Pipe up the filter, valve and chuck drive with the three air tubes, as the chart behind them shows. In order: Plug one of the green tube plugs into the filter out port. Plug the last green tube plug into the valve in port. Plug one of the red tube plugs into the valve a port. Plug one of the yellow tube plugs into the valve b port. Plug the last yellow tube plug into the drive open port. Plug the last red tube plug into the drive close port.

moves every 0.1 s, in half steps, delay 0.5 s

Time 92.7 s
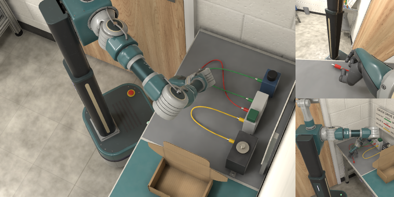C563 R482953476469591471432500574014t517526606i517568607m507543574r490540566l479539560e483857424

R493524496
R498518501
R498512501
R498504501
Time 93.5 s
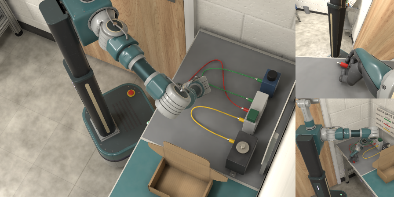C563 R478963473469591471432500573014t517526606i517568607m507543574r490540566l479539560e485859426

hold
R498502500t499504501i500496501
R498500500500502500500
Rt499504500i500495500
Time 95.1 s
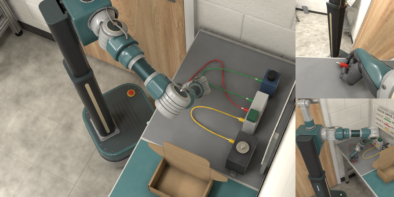C563 R478963473469591472433500574003t518533606i518558607m506544574r490540566l479539559e485859426

R497484497t502515492i501485491m500500497r500501497l500500498
R495470488500492498500t502514493m500500497l500500498
R493462478499480496500t503510495i499489494m500500497r500501498l500501498
R495464453497464495500m500500497
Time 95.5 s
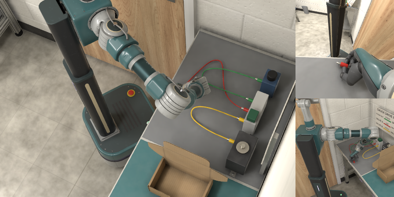C563 R478963473469591472433500574001t518535605i519557607m507544569r490540561l479539556e485859426

R498472434495450495500t503511494i501488493m500501498r499501499l500501499
R501480414496440493500t502514493i500485491l500501499
R504484404496438493500t502516491i499483489r500501499
R505486398496436491500t503518489i500482487r500502499l500501499
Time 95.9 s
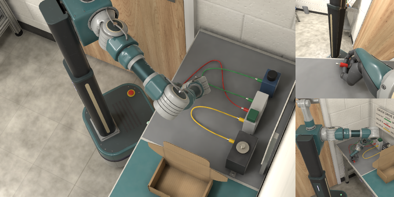C563 R478960472469591471432500573001t517535606i520558608m507544565r490540558l479539553e483858424

R507486399496436491500t504521487i504480485
R518488404498436491500t504523485i505478484
R534488414500436492500t503522486
R560490429501436490500e465490485
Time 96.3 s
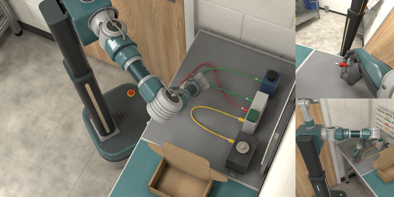C563 R478954459484591462413505549002t518534606i523557608m507545562r490541557l478541551e477855420

R575490441501434490500e474496487
R588490448502434490500e480498491
R590492449502436490500e478494490
R590492449504436491500
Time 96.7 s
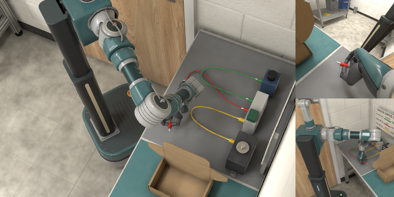C563 R481952439507591458401511508001t519535605i518557607m506545562r490543556l478542551e467852414

R590492449504436491500
R587494450506436491500
R582500455506438493500
R565508463505448495500
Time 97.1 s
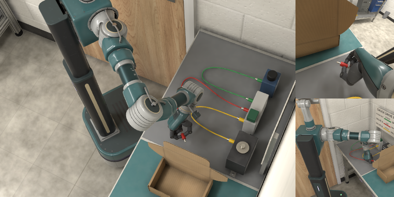C563 R496950426529590468408518465001t519535605i518557607m506545562r490543556l478542550e461850412

R551518472505462495500
R534520482503478497500
R519516490500490498500
hold
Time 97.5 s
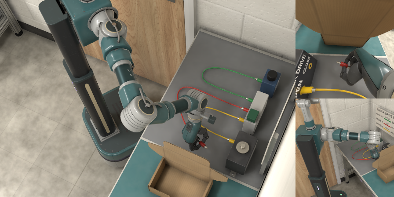C563 R514948416544589487432524431001t519535605i518557607m506545562r490543556l478542550e456848410

Rt502518490i504481488
Rt501514493i503485491m500501499r500501499l500501499
Rt500510496i502489494
R500500502
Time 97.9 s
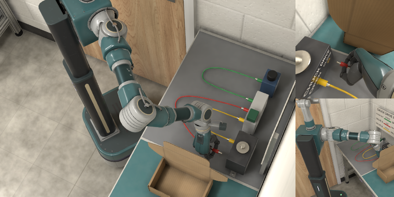C563 R526951410548588503454528416001t519535605i518557607m506545562r490543556l478542550e457848410

Rt501510495m500499500l500500501
hold
hold
hold
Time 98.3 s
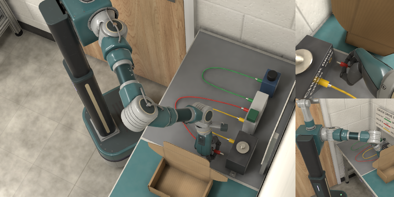C563 R527952410548588503455528415002t519535606i519558608m506545562r490543555l478542550e458848411

hold
R514496495503494505500
R525494490506492510500m500500501r500499501l501499500
R526494488506494510500
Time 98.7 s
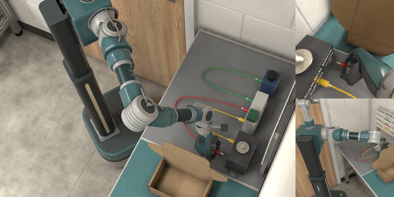C563 R527952410548588503455528415002t518534606i518557608m506545562r490544555l477543550e458848411

R514498493
R509498496
R507498496
R507498496
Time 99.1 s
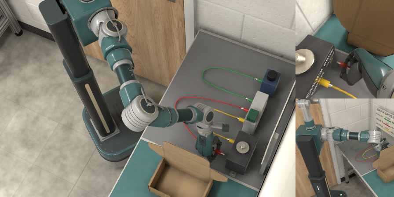C563 R528952409546588505457528414002t518534606i518557608m506545562r490544555l477543551e458848411

R507498496
Rt501512494i503488493
Rt501515492i503486491
Rt502517490i501484489
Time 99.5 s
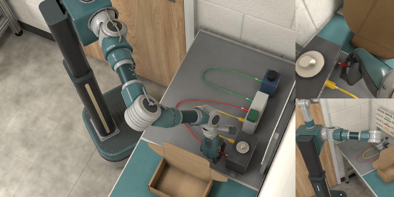C563 R532952407543590508457528414002t518534606i518557608m506545563r490543556l478542551e460849411

Rt502519488i500482487
Rt503521487i503480486
Rt503523485i504479485
hold
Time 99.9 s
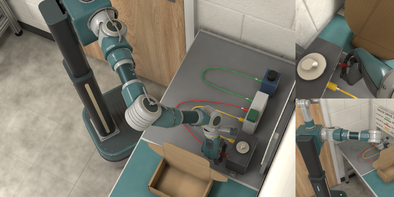C563 R532952406543590508456528414002t518534606i523557608m506545563r490543556l478542551e461849412

R503500503
R508500502
R512498501
R513498499
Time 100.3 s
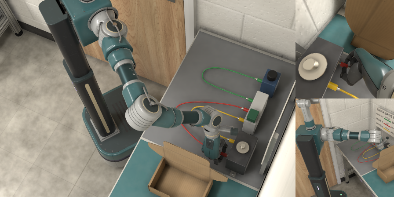C563 R533952406543590508457528414002t518534606i519557607m506545563r490543556l478542551e461849412

R515498500
R516498500
R516498500
R516498500
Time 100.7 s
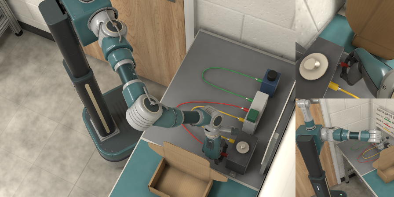C563 R533952406543590508457528414001t518535605i519558607m506545563r490543556l478542551e461849412

R519498499
hold
R512498501
R513498499
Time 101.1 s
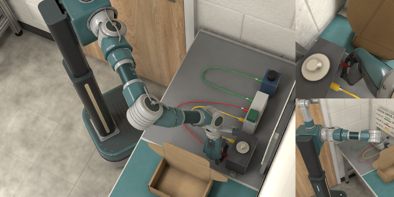C563 R534952406543590508456528415001t517535605i518558607m506545563r490543556l478542551e462850412

R508498500
R499498504t505521486
R497498505
R497498505
hold
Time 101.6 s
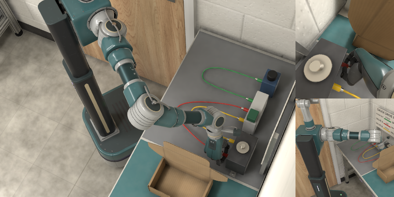C563 R535952406543590508456528415001t517535605i518558607m506545563r490543556l478542551e463850412

hold
Rt501512494i502488494
Rt499500500i500499500
Rt500499500i500501500
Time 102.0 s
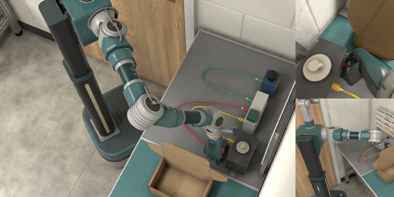C563 R535952406543590508457528414001t519535605i519558607m506545563r490543556l478542551e463849412

Rt500498499
Rt500498500i500500499
Rt500497500i500501499
Rt499492500i499508499m500499504r500499504l500499503
Rt499494500i499509500m500499506
Ri499506500m500500506r500497504l501498506
